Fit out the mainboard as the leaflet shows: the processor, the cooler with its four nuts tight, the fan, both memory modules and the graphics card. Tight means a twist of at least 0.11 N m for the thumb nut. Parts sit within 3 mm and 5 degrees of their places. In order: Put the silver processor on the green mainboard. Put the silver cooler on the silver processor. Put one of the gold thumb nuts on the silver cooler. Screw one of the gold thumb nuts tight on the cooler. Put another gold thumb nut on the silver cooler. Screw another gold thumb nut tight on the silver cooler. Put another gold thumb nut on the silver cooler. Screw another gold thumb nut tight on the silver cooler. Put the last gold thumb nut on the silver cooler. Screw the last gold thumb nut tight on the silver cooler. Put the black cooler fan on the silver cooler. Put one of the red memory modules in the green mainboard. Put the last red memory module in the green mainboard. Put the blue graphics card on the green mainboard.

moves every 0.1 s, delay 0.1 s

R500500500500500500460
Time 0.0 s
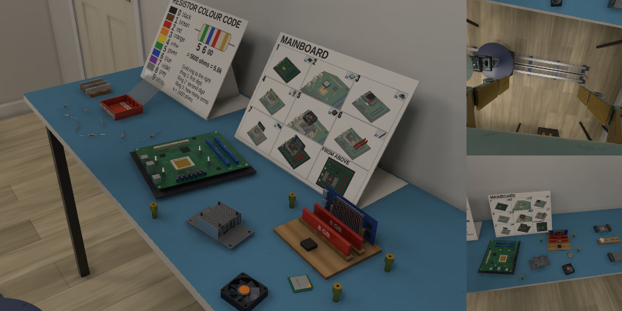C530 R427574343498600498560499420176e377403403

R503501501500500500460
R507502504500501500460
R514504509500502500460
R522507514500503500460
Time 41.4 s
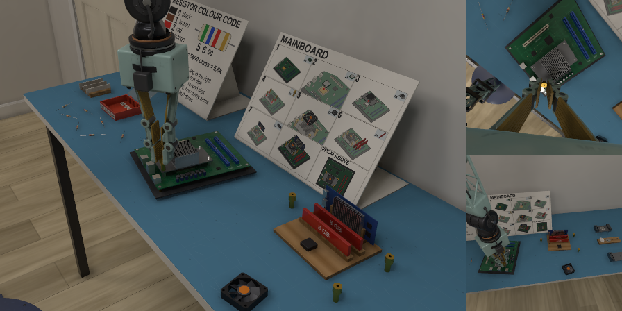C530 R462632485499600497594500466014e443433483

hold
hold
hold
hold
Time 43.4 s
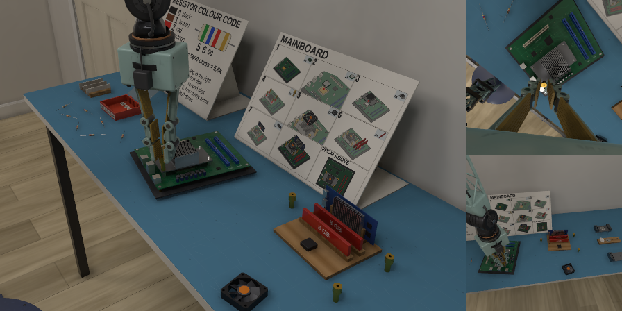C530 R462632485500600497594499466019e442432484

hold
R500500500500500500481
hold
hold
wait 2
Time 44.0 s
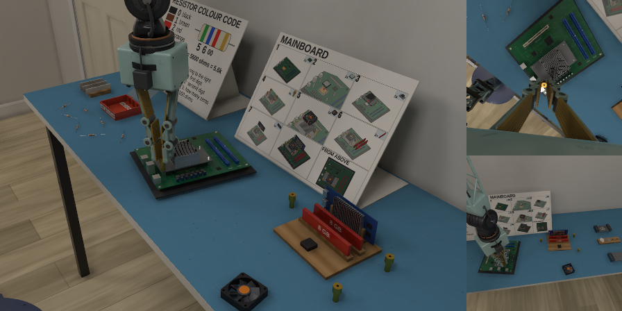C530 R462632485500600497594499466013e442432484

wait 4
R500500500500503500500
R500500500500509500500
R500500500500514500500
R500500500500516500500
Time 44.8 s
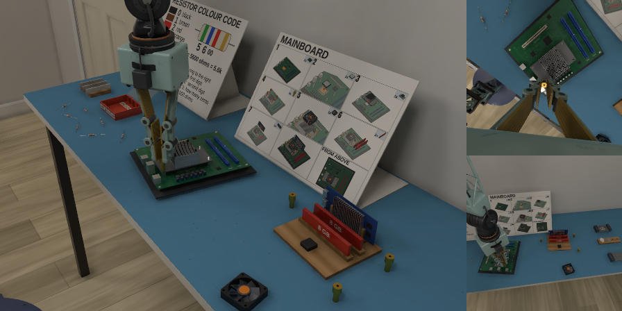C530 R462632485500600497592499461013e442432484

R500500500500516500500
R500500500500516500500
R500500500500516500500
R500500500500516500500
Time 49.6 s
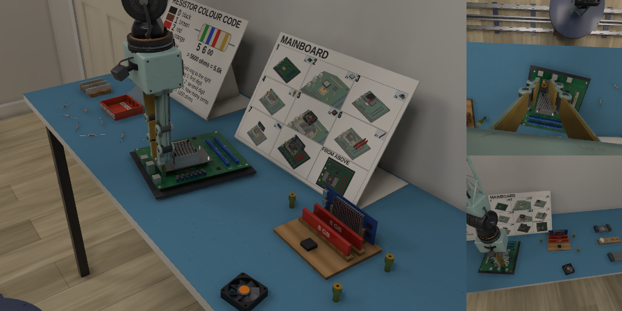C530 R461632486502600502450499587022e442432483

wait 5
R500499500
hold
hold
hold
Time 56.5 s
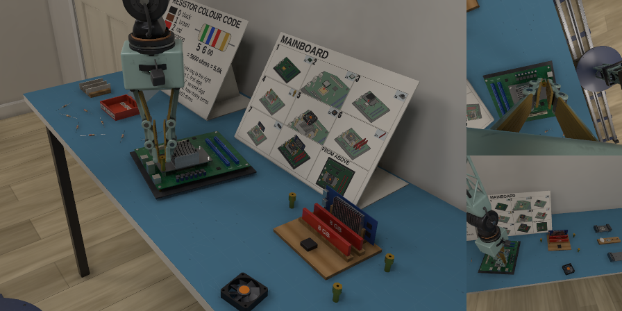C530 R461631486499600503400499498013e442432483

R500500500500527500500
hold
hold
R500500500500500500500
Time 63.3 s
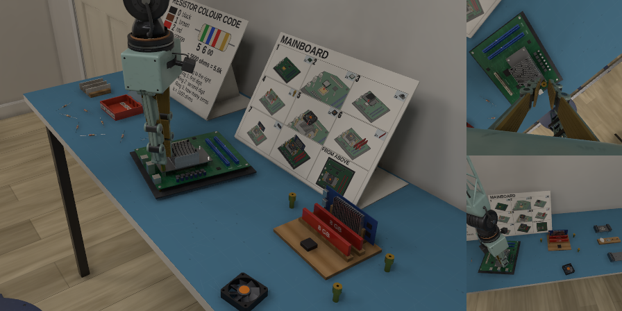C530 R461631485497600500480499402022e442432483

R500500500500464500500
R501500500500469500500
R500500500500483500500
hold
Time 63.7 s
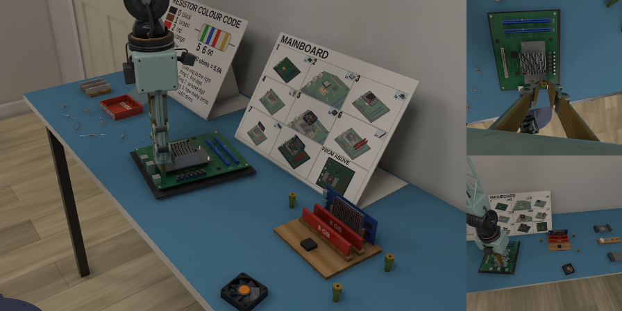C530 R461632485498600498530499405022e442432483

hold
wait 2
R500500500500500500478
hold
hold
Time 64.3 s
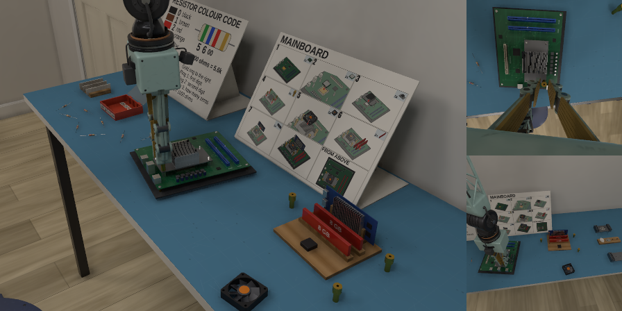C530 R461631484498600498534499406022e442432483

hold
hold
hold
hold
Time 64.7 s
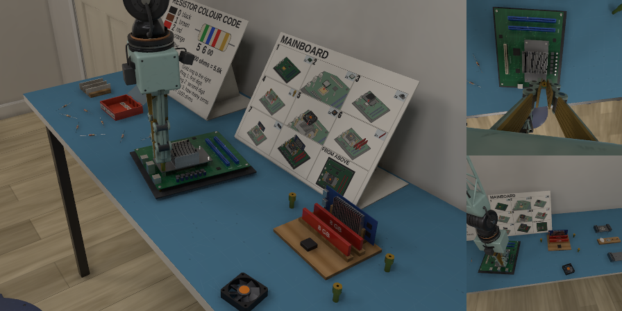C530 R461632484498600498534499406013e442432483

R500500500
hold
hold
hold
R500500500500506500500
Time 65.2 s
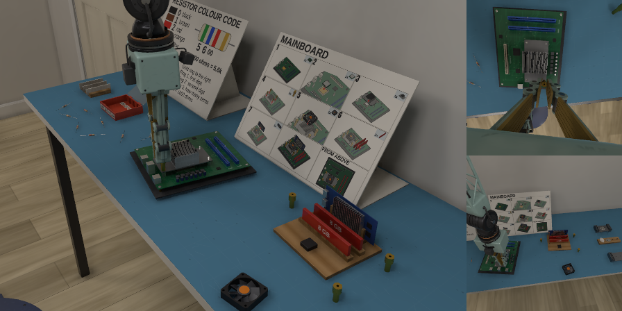C530 R461632484498600498534499406013e442432483

R500500500500519500500
R500500500500531500500
R500500500500536500500
R500500500500536500500
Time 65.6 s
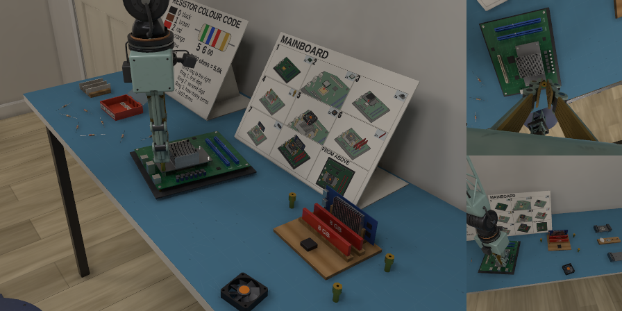C530 R461632485498600499503499400013e442432483

R500500500500535500500
R500500500500536500500
R500500500500536500500
R500500500500536500500
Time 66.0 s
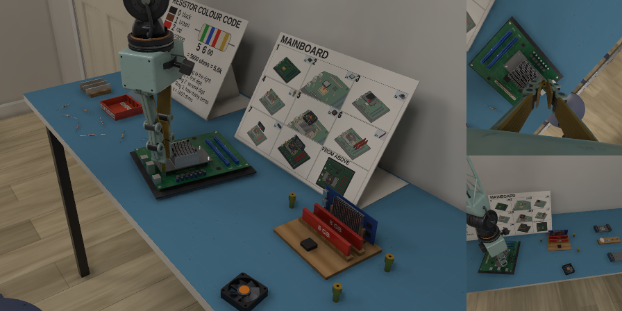C530 R461632485498600501452499412013e442432483

R500500500500536500500
R500500500500536500500
R501500500500536500500
R501500500500536501500
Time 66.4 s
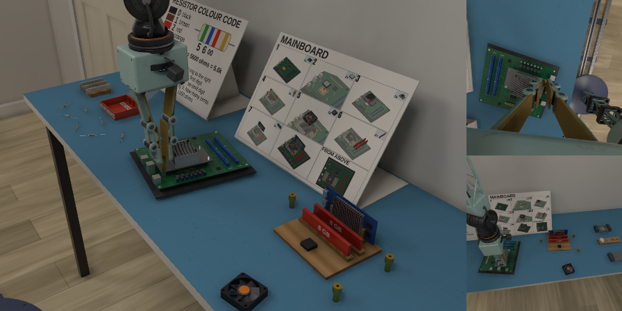C530 R461632486498600502415499448013e442432483

R500500500500536500500
R500500500500536500500
R500500500500536499500
R500500500500536500500
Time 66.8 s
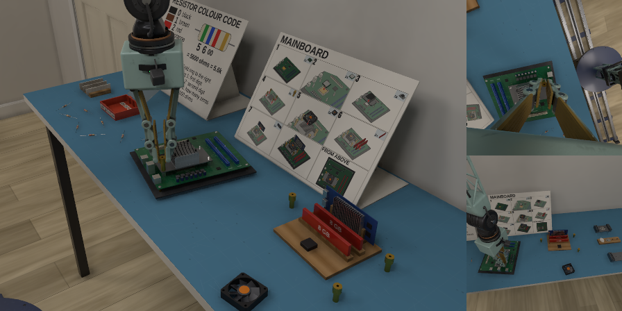C530 R461632486499600503400499498013e442432483

R500500500500536500500
R500500500500535500500
R500500500500536501500
R500500500500536501500
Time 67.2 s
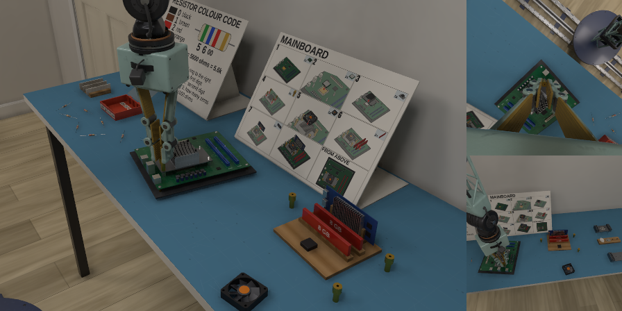C530 R461632486501600503413499549013e442432483

R500500500500536500500
R500500500500536500500
R500500500500536500500
R500500500500528500500
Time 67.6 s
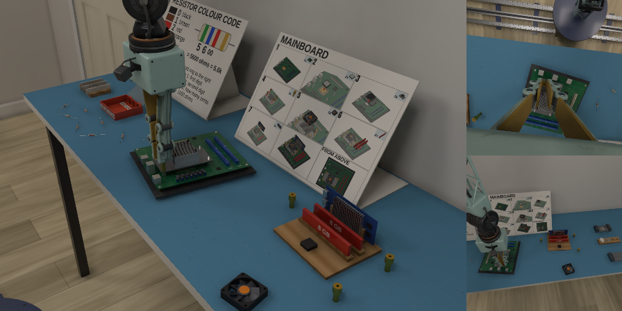C530 R462632487502600503450498586013e443432483

R500500500500514500500
hold
hold
R500500500500500500514
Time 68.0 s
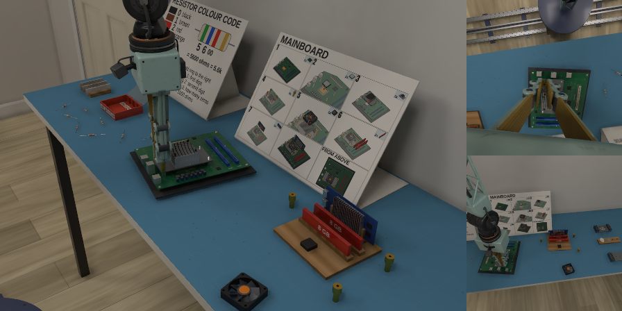C530 R462632486502600502467498594012e443432483

R500500500500500500510
hold
hold
hold
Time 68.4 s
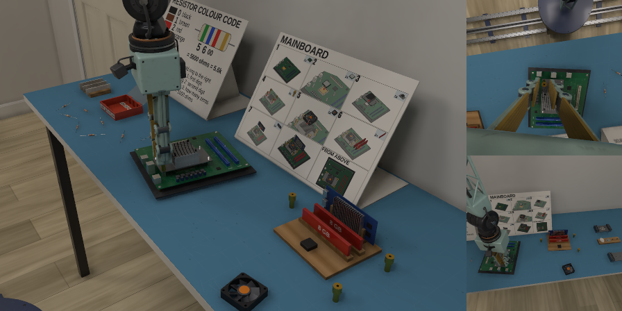C530 R462632486502600502467498594023e443432483

hold
hold
R500500500500492500500
R500500500500478500500
R500500500500468500500
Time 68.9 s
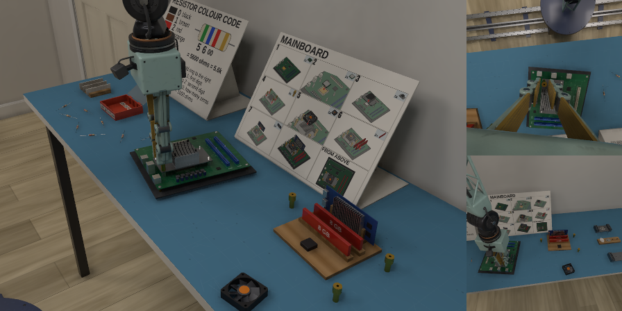C530 R462632486502600503459498591023e443432483

R500500500500464500500
R500500500500464500500
R500500500500464500500
R499500500500464500500
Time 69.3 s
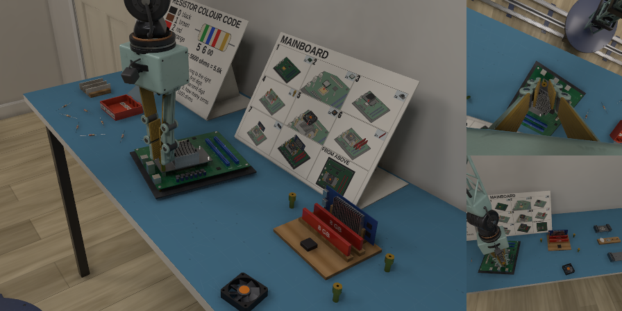C530 R461632486500600503419498559023e443432483

R499500500500464500500
R500500500500464500500
R500500500500464500500
R500500500500464500500
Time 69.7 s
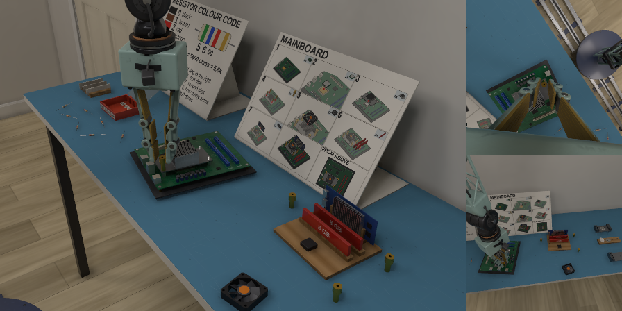C530 R461632486499600503401498510023e442432483

R500500500500464499500
R500500500500465499500
R500500500500464500500
R500500500500464500500
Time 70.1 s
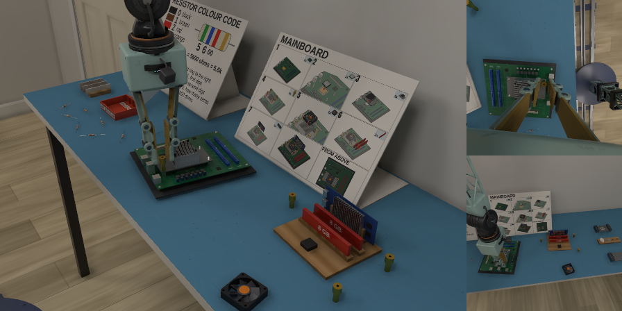C530 R460632486498600502409499459023e442432483

R500500500500464500500
R500500500500465500500
R501500500500464500500
R500500500500464500500
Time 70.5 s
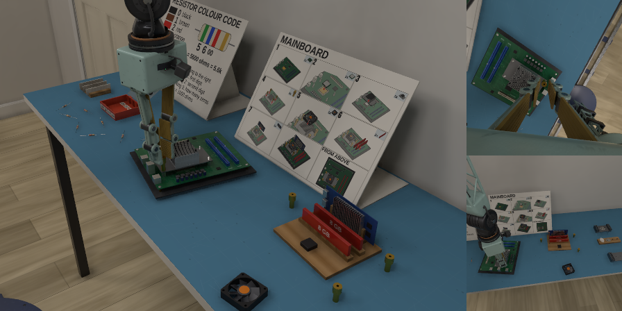C530 R461632485497600501442499419023e442432484

R500500500500464500500
R500500500500464500500
R500500500500464500500
R500500500500465500500
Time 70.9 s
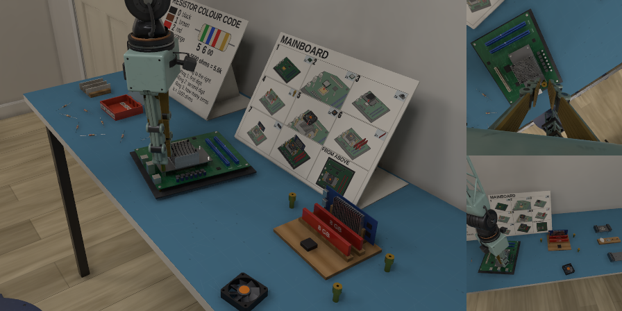C530 R461632485497600499491499400023e442432484

R500500500500465500500
R500500499500475500500
R500500499500489500500
hold
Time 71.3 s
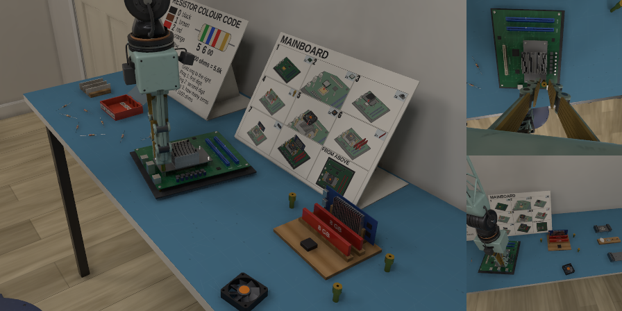C530 R461632484498600498533499406023e442432483

R500500501
R500500501500500500500
hold
hold
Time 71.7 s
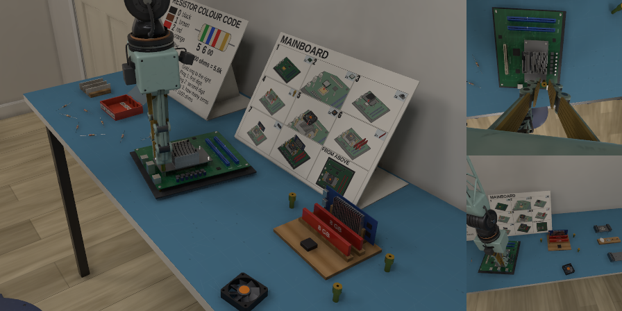C530 R461632485498600498533499406023e442432484

R500500500500500500477
hold
hold
hold
hold
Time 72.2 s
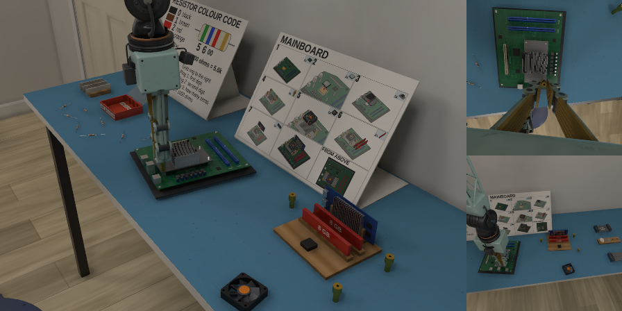C530 R462632485498600498533499406013e442432484

hold
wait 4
R500500500500505500500
R500500500500518500500
R500500499500530500500
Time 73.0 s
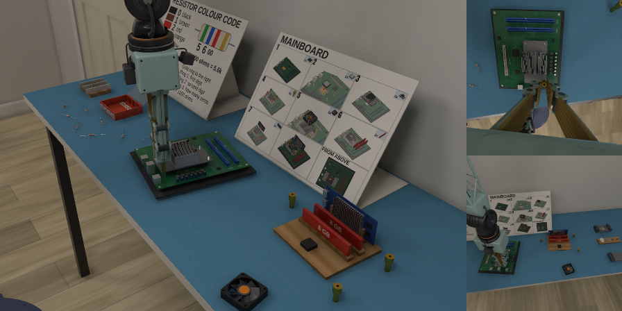C530 R461632485498600498528499404012e442432484

R500500499500536500500
R500500500500537500500
R500500500500536500500
R500500500500536500500
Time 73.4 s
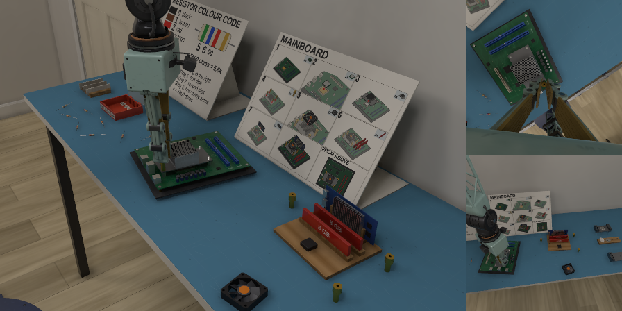C530 R461632485497600499477499403012e442432484

R500500500500537500500
R500500500500536500500
R500500500500536500500
R500500500500536500500
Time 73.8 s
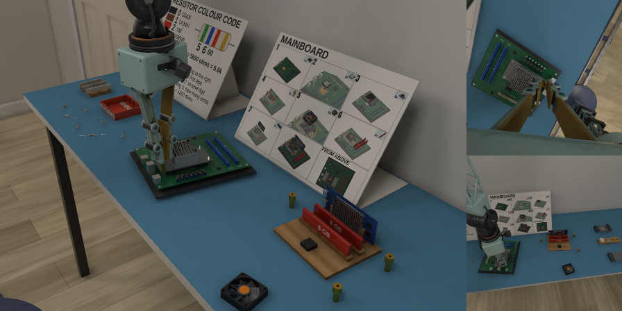C530 R461632485497600501431499428012e442432484

R500500500500536500500
R500500500500536500500
R500500500500536500500
R500500500500537500500
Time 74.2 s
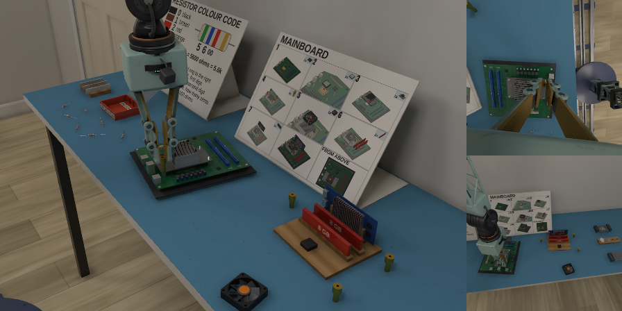C530 R461632486498600502404499473012e443432483

R500500500500536500500
R500500500500536500500
R500500500500532500500
R500500500500519500500
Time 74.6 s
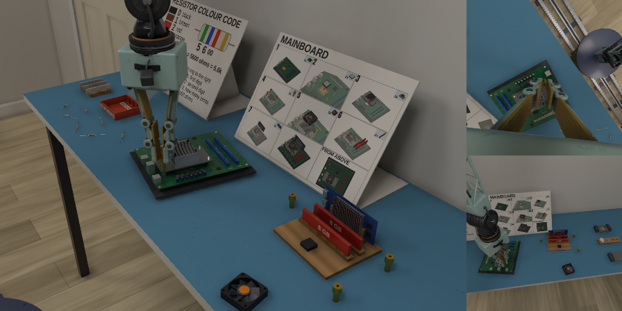C530 R461632486500600503403499525012e443432483

hold
hold
R500500500500499500515
R500500500500500500510
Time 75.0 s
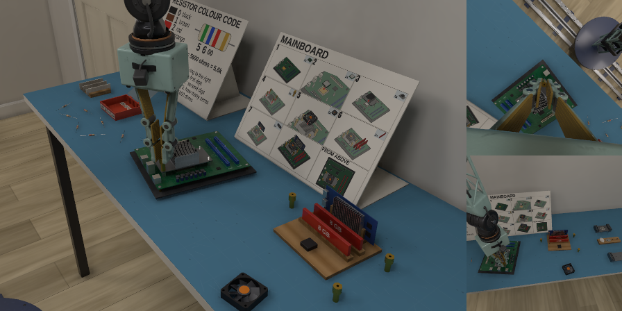C530 R461632486500600503406499535012e443432483

hold
hold
hold
hold
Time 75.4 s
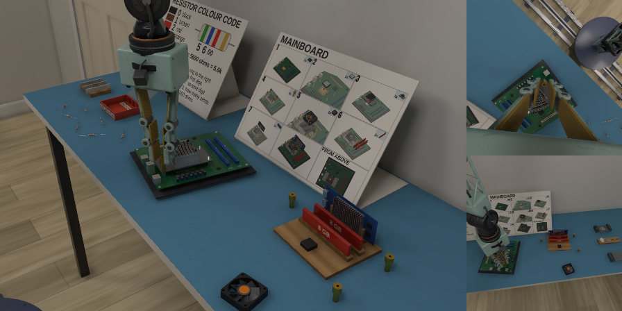C530 R461632486500600503406499535023e443432483

hold
hold
R500500500500500500477
hold
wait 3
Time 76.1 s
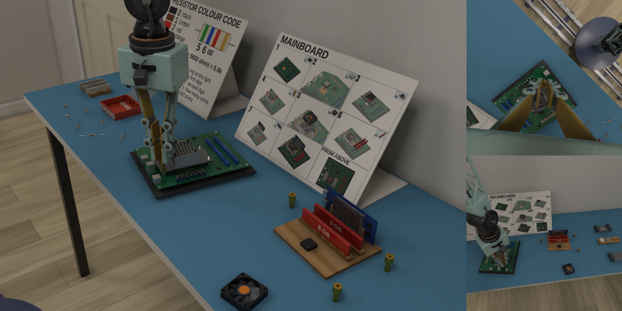C530 R461632486500600503406499535013e443432483

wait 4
R500500500500502500500
R500500500500507500500
R500500500500513500500
R500499500500516500500
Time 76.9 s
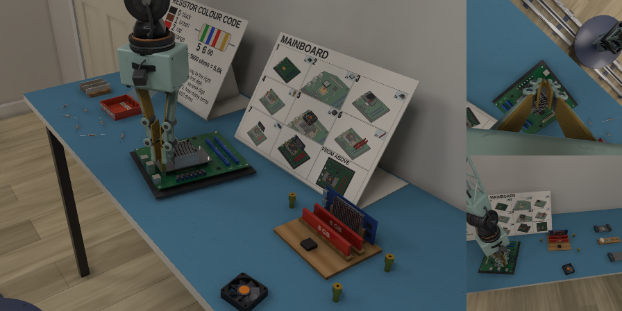C530 R461632486500600503408499539012e443432483

R500499500500516500500
R500499500500515500500
R500499500500516500500
R500499500500516500500
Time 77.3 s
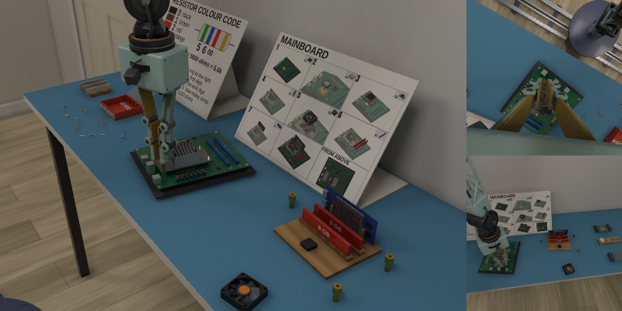C530 R461632486501600503419499559012e443432483

R500499500500516500500
R500499500500516500500
R500499500500516500500
R500499500500515500500
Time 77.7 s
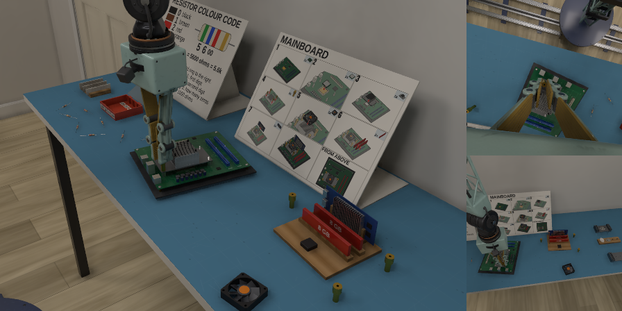C530 R461632486501600503436499576012e443432483

R500499500500513500500
R500499500500508500500
hold
hold
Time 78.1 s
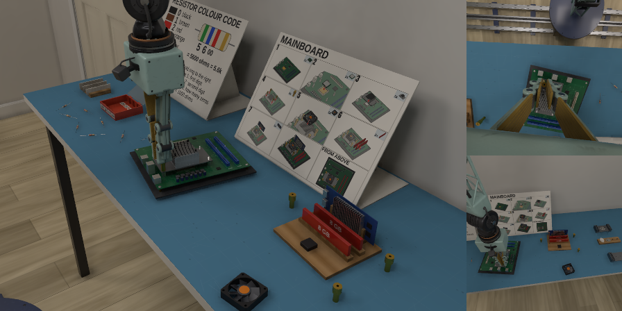C530 R462632486502600502450499587012e443432483

R500500500500500500514
R500500500500500500509
hold
hold
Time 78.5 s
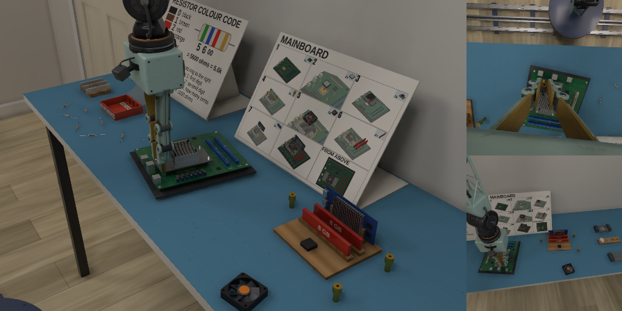C530 R462632486502600502451499587023e443432483

hold
hold
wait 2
R500500500500496500500
R500500500500483500500
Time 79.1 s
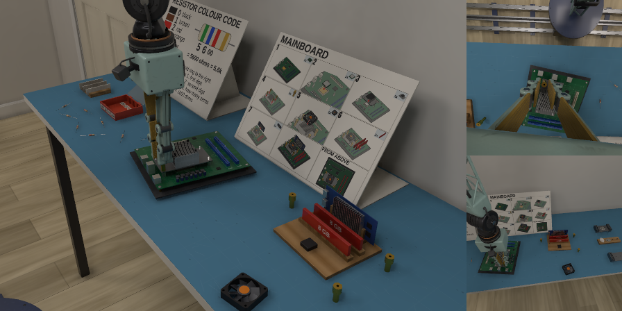C530 R462632486502600502451499587022e443432483

R500500500500470500500
R500500500500464500500
R500500500500463500500
R500500500501464500500
